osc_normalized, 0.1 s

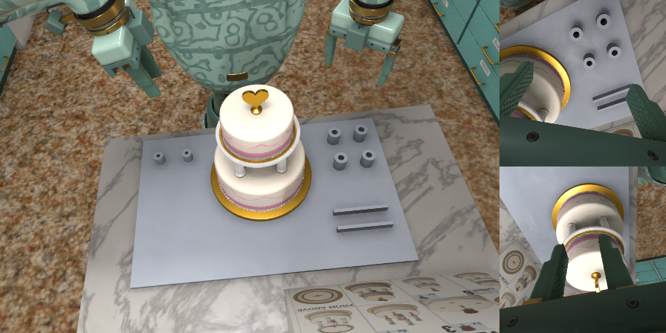R 453 -144 345, 1 22 -97, -100 4 0, 34. L 400 226 258, 0 0 -100, 64 77 0, 100. Base. Camera 925 -12 784, -54 1 -84, 12 99 -6

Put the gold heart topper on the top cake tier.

done
